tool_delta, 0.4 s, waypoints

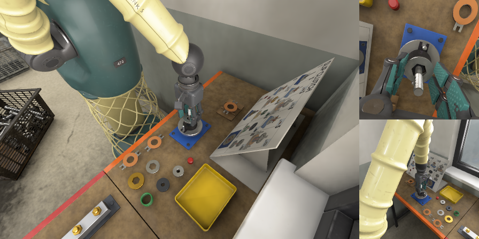R 3 482 394, 0 100 0, -73 0 68, 49. Base. Camera 588, -6 79 61, 100 7 0

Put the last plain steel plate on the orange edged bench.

R501500489500500500495 B500500500
